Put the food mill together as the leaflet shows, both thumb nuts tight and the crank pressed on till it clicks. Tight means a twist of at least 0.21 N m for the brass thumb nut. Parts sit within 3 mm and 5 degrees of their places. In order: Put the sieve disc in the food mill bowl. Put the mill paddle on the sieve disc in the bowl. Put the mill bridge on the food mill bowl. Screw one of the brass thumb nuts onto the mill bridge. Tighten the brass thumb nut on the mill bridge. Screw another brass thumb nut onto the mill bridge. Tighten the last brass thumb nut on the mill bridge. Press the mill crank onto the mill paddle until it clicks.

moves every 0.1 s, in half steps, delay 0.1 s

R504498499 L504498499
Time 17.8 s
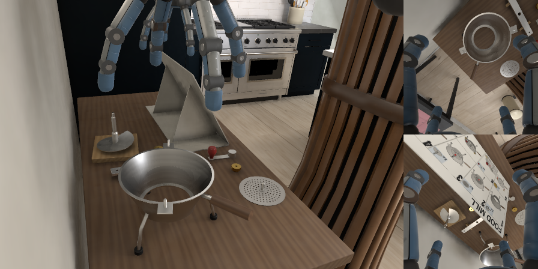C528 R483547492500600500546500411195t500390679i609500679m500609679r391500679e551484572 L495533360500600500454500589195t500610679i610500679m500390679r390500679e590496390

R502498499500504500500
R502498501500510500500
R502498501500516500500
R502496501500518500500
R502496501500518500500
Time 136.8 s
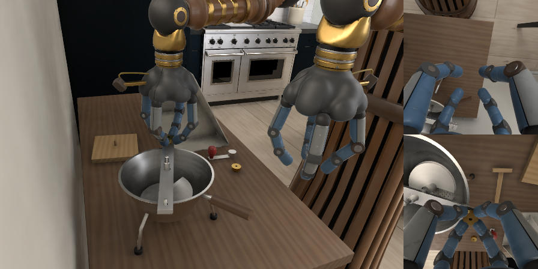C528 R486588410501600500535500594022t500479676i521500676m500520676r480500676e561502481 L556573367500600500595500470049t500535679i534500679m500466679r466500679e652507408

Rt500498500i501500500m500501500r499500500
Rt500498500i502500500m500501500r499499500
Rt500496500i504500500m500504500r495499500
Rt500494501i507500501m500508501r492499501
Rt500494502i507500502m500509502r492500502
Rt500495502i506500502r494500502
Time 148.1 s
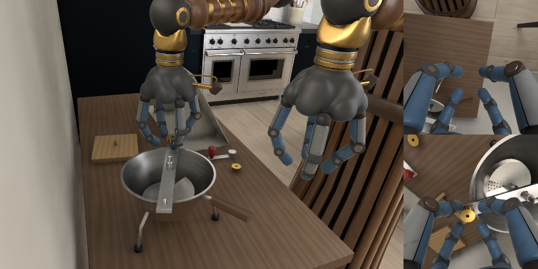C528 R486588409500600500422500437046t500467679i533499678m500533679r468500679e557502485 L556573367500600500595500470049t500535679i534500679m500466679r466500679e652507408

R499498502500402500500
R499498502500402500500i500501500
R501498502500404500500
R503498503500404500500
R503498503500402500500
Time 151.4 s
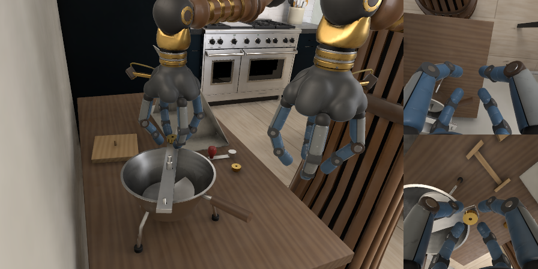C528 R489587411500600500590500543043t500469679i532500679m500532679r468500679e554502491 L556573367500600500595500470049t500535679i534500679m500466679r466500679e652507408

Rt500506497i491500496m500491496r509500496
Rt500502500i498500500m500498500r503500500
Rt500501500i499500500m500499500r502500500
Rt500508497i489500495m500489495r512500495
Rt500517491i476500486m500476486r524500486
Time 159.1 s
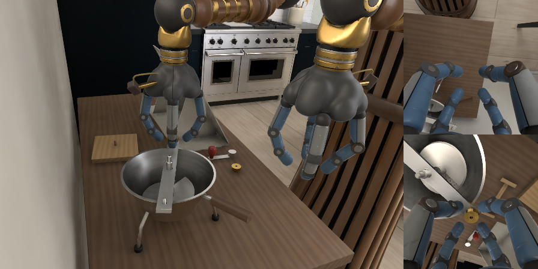C528 R489586410501600500476500597045t500467679i533500679m500532678r467500679e561503485 L556573367500600500595500470049t500535679i534500679m500466679r466500679e652507408

R499498502500406500500
R499500502500404500500
R501500502500404500500
R501498502500404500500
R501498502500406500500
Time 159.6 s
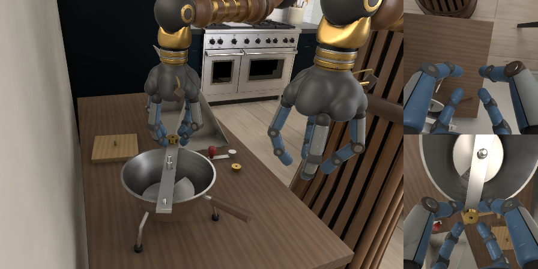C528 R488586410500600500409500541045t500468679i533500679m500532678r467500679e560503486 L556573367500600500595500470049t500535679i534500679m500466679r466500679e652507408

R501498502500408500500
R502498501500406500500
R501498502500404500500
R502498501500406500500
R501498502500420500500
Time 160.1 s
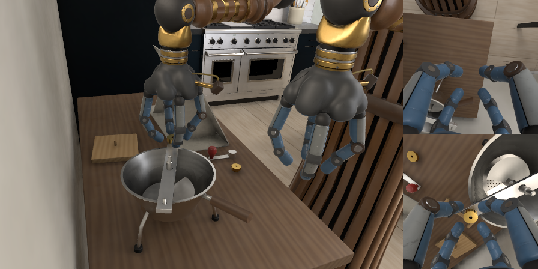C528 R488586410500600501412500453045t500468679i533500679m500532678r467500679e559503487 L556573367500600500595500470049t500535679i534500679m500466679r466500679e652507408

R501498502500440500500
R501504502500466500500
R501510502
R501508502
hold
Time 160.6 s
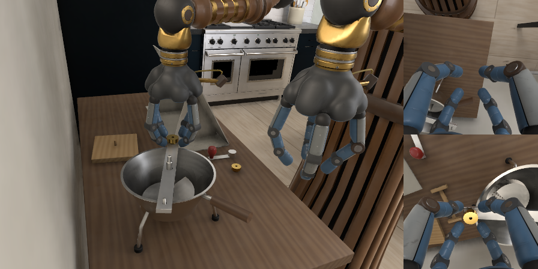C528 R488588410500600501435500424045t500468679i533500679m500532678r467500679e558503487 L556573367500600500595500470049t500535679i534500679m500466679r466500679e652507408

hold
Rt500504500i497500500m500499501r502500500
Rt500506500i495500500m500496501r505500500
Rt500506499i494500499
Rt500506500i494500500m500494500r505500500
Rt500505500i495500500m500494500r505500500
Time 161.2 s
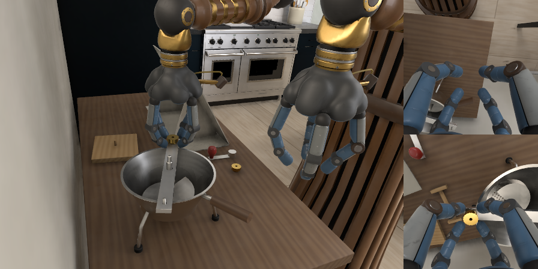C528 R488588410500600500435500424036t500474679i528500679m500529679r472500679e558503487 L556573367500600500595500470049t500535679i534500679m500466679r466500679e652507408

Rt500505500i495500500m500494499r505500500
Rt500506500i500500499m501499499r505500500
Rt500501500r505500500
Rt500502498i496501498m501496498r502500499
Rt500510494i485501494m501483493r512500493
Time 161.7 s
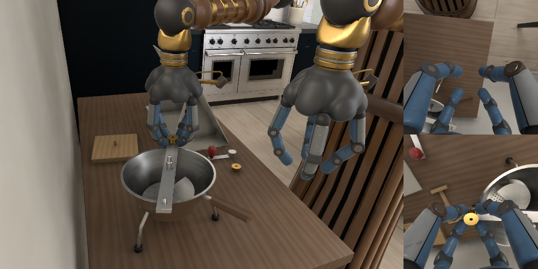C528 R488588410500600501435500424029t500478680i525500678m499527679r477500679e558503487 L556573367500600500595500470049t500535679i534500679m500466679r466500679e652507408

Rt500517490i476500488m501475487r521500487
Rt500518490i477500487m502474486r522500487
Rt500519489i475500485m506475485r524500485
R502496501500506500500t500520488i472500482m507473483r526499483
R500496500500514500500t500521487i470500481m508472482r527499482
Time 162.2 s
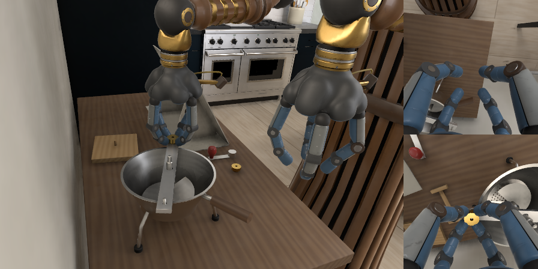C528 R488588410500600500433500425021t500481678i522500678m495522678r480501677e558503488 L556573367500600500595500470049t500535679i534500679m500466679r466500679e652507408

R501496498500516500500t500520488r527498483
R501496498500514500500t500518489i473501483m508475485r524498485
R500498500500510500500t500520488i470502481m507472483r526497483
R500498500m507472483
Ri470503481r526496484
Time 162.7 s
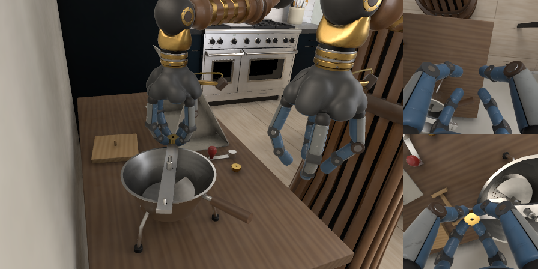C528 R488588410500600500426500433021t500481678i522498678m497522678r481501677e558503487 L556573367500600500595500470049t500535679i534500679m500466679r466500679e652507408

Ri470504481
hold
R501498498500506500500i469504481m508473483r525495484
R501498498500514500500
R501498498500516500500
R501498498500516500500i469506480r525495484
Rr523498485
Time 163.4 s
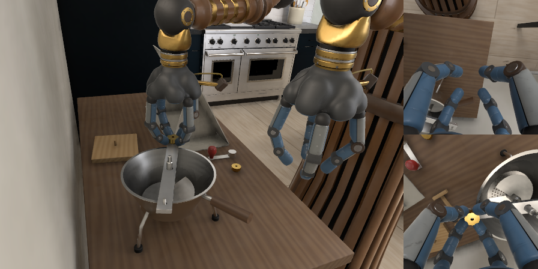C528 R488588410500600500420500440021t500481678i522497678m499522678r482498676e558503487 L556573367500600500595500470049t500535679i534500679m500466679r466500679e652507408

hold
hold
R501498498500508500500
R501498498500514500500i468508480
R501498498500516500500
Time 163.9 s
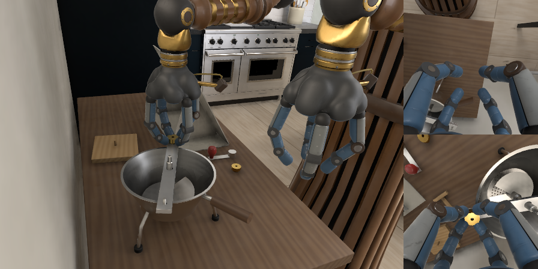C528 R488588410500600501417501445021t500481678i522496678m500522678r482499676e558503487 L556573367500600500595500470049t500535679i534500679m500466679r466500679e652507408

R501498498500516500500
Ri468510479r523496486
R501498498499504502500
hold
hold
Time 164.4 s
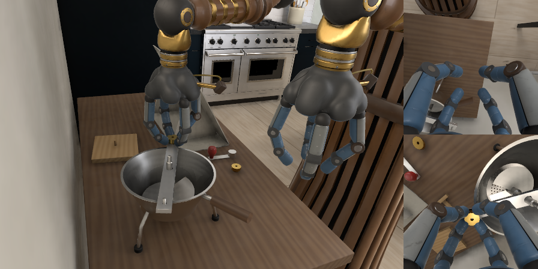C528 R488588410500600501412500452021t500482678i521496677m501522678r481500677e559503487 L556573367500600500595500470049t500535679i534500679m500466679r466500679e652507408

R501498498500512500500i468511479m503472483r523495485
R501498498500524500500
R500498500498528499500i468512478m502472483
R500498500498526499500
R500496500500516500500t501519489i468514478m499472483r523493485
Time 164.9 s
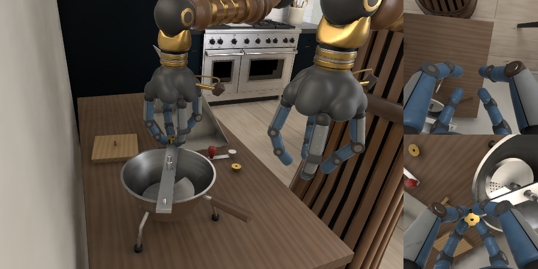C528 R488588411501600500406501467020t500482677i521496677m503522678r482501677e559503487 L556573367500600500595500470049t500535679i534500679m500466679r466500679e652507408

hold
hold
R499498502499510502500t501519488i468509478m497473483r523491485
R501498502499518502500t501519488i468508478
R501498502500520500500t501519488m496473483
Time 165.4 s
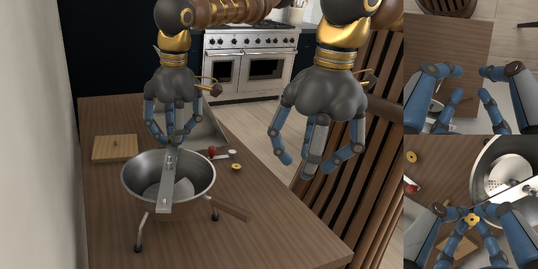C528 R488588410500600500403500474020t500482678i521500677m503522678r481501677e559503487 L556573367500600500595500470049t500535679i534500679m500466679r466500679e652507408

R501498502500518500500t501518489m495472483
R499498502500514500500t501518489m494472483r523490485
Rt502518489m493473483
Rt502518488i467510477m492473483
Rt502518488
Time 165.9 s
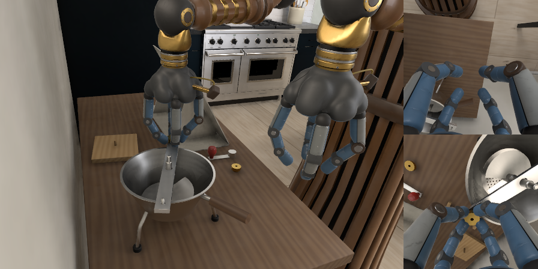C528 R489588411501600501401501484020t500482678i521499677m504522678r481501677e559503487 L556573367500600500595500470049t500535679i534500679m500466679r466500679e652507408

Rt502518489m491473483r523489485
Rt502518489
Rt502518489m491473483
Rt502518489
Rt502518489m490473484
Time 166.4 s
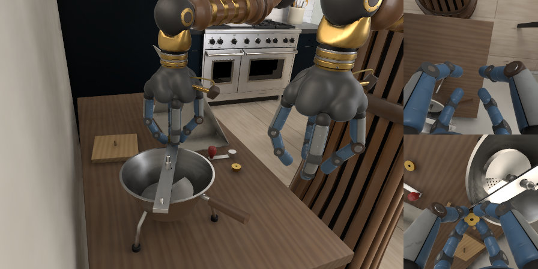C528 R489588410501600501401501484020t500482677i521499677m503522678r481501677e559503487 L556573367500600500595500470049t500535679i534500679m500466679r466500679e652507408

Rt502518489r524489485
Rt502518489m490473483
Rt502518489m490473483
Rt502518489i467510476m489473483
Rt502518489
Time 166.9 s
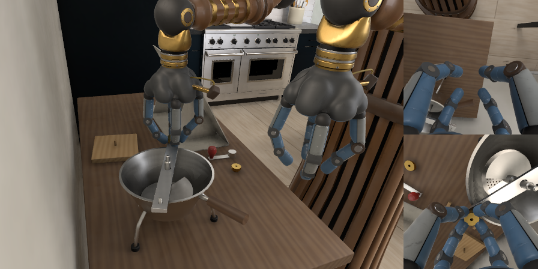C528 R489588410501600501401501484020t500482677i521500677m502522678r481500677e559503487 L556573367500600500595500470049t500535679i534500679m500466679r466500679e652507408

Rt503518489
Rt503518489
Rt502511494i479504488m496483491r515496492
Rt500502499i496501498m499497499r503499499
Rt500499500i501500500m500501500r499500500
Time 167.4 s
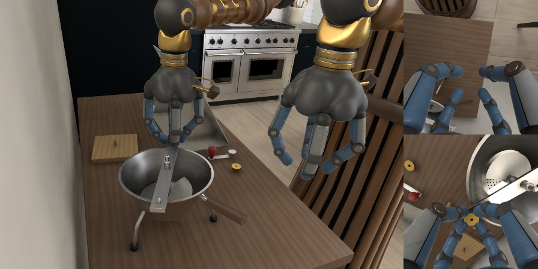C528 R488588411501600501401501484021t500481678i521499677m502522678r480500678e559503487 L556573367500600500595500470049t500535679i534500679m500466679r466500679e652507408

Rt500499500i501501500m500501500r499500500
Rt500499499i501501499m499502499r498500499
Rt500498499i502501499m499502499r498500499
Rt500491500i508501500m499508500r492500500
Rt500486501i513501501m499511501r489500501
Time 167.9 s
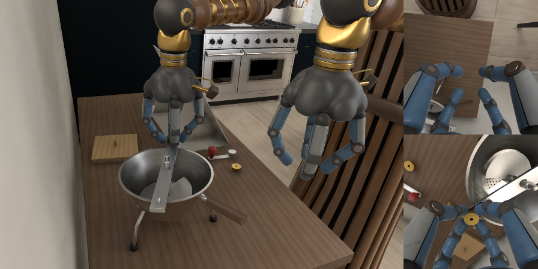C528 R488588411501600501401501485030t500476678i525500677m501526678r476500677e559503487 L556573367500600500595500470049t500535679i534500679m500466679r466500679e652507408

Rt500489501i510500502m499508501r490500502
Ri505500501
Rt500499500
Ri501500501m500501500
R501492502r499500500
R501474502i502500501
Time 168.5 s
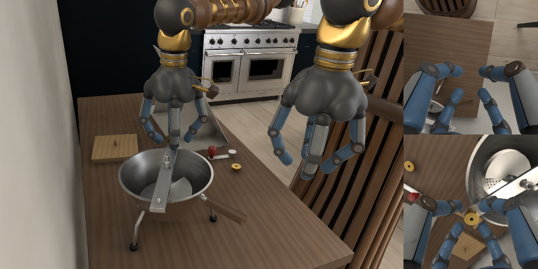C528 R488588411501600501401501485049t500465679i534500678m500534679r466500679e559503487 L556573367500600500595500470049t500535679i534500679m500466679r466500679e652507408

R501456502i501500500
R499444502
R494442507
R487444517i499500500
R479452530
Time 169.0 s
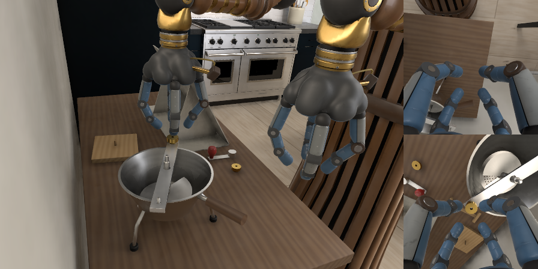C528 R487575411500600500401500485050t500465679i535500679m500535679r466500679e560503488 L556573367500600500595500470049t500535679i534500679m500466679r466500679e652507408

R468464547
R460476564
R457480575
R456482579
R456482579
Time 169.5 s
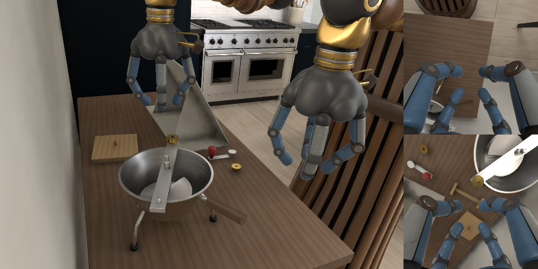C528 R477567427500600500401500485050t500465679i534500679m500535679r466500679e559504492 L556573367500600500595500470049t500535679i534500679m500466679r466500679e652507408

R456482577
R459482574
R462482572
R465482569
R466482565
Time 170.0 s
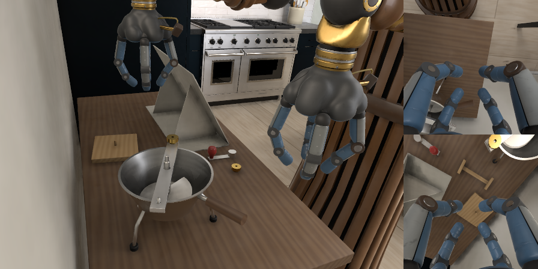C528 R465562447501600500401501485050t500465679i534500679m500535679r466500679e557504496 L556573367500600500595500470049t500535679i534500679m500466679r466500679e652507408

R465484559
R469486552
R475490547
R482492535
R491494518
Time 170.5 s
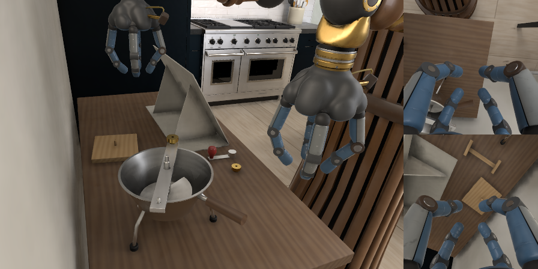C528 R456559461501600500401501485050t500465679i534500679m500535679r466500679e553503497 L556573367500600500595500470049t500535679i534500679m500466679r466500679e652507408

hold
hold
hold
hold
L500502508500492500500
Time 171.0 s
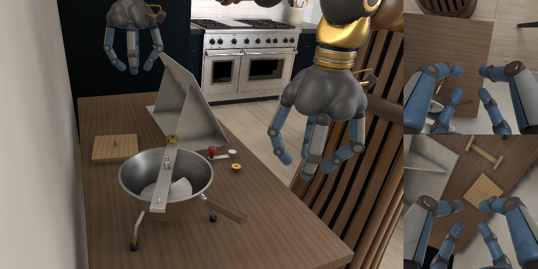C528 R455558462501600501401501485050t500465679i534500679m500535679r466500679e553503497 L556573367500600500595500470049t500535679i534500679m500466679r466500679e652507408

L496502514500486500500
L496502515500482500500
L495502517500480500500
L496502522500480500500
L494502523499478502500
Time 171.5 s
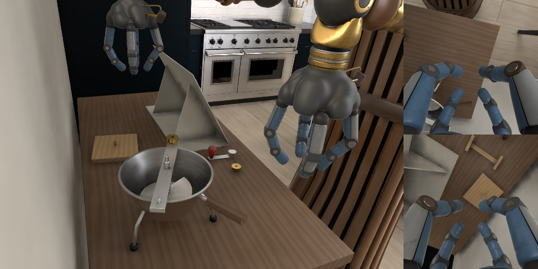C528 R455559462501600501401501485050t500465679i534500679m500535679r466500679e553503497 L554574371500600500599500484049t500535679i534500679m500466679r466500679e652507409

L496502524499476502500
L495504526500476500500
L493504525500474500500
L493506527500472500500
L493506527500472500500
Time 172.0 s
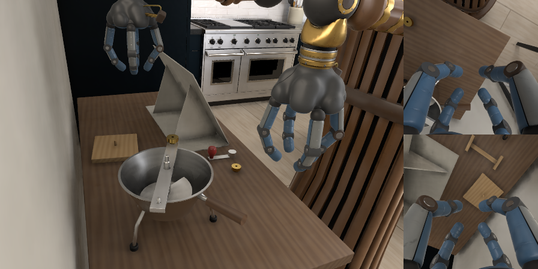C528 R455559462501600501401501485050t500465679i534500679m500535679r466500679e553503497 L552575378500600500600500508049t500535679i534500679m500466679r466500679e652507410

L493506527500472500500
L492506529502470501500
L494506531501468502500
L493506533499468502500
L492506535500468500500
